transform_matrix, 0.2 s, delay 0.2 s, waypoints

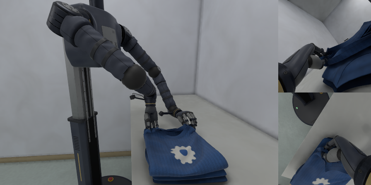R 327 -7 71, 33 -78 -53, -21 49 -85, 1, tips 16 40 124, 20 55 126, 4 55 125, -13 50 122, -27 51 109. L 523 97 71, 49 -67 -56, -33 45 -83, 0, tips 16 -48 121, 25 -60 127, 3 -58 127, -12 -50 122, -28 -52 110. Base. Camera 541 -675 447, -36 90 -23, 93 37 -2
right matrix: -0.921 -0.206 0.330 0.327 -0.389 0.487 -0.782 -0.007 0.000 -0.849 -0.529 0.071; gripper: 0.001; thumb: 0.016 0.040 0.124; index: 0.020 0.055 0.126; middle: 0.004 0.055 0.125; ring: -0.013 0.050 0.122; little: -0.027 0.051 0.109
left matrix: -0.810 -0.327 0.487 0.523 -0.587 0.455 -0.670 0.097 -0.002 -0.828 -0.560 0.071; gripper: 0.000; thumb: 0.016 -0.048 0.121; index: 0.025 -0.060 0.127; middle: 0.003 -0.058 0.127; ring: -0.012 -0.050 0.122; little: -0.028 -0.052 0.110
base: 0.000 0.000 0.000

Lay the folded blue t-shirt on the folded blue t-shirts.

right matrix: -0.921 -0.209 0.328 0.328 -0.389 0.491 -0.780 -0.008 0.002 -0.846 -0.533 0.071; gripper: 0.000; thumb: 0.018 0.064 0.112; index: 0.020 0.041 0.119; middle: 0.004 0.050 0.122; ring: -0.013 0.053 0.122; little: -0.028 0.054 0.109
left matrix: -0.808 -0.332 0.486 0.522 -0.589 0.456 -0.667 0.097 0.000 -0.826 -0.564 0.072; thumb: 0.018 -0.064 0.112; index: 0.020 -0.043 0.120; middle: 0.004 -0.049 0.122; ring: -0.013 -0.054 0.122; little: -0.028 -0.055 0.110
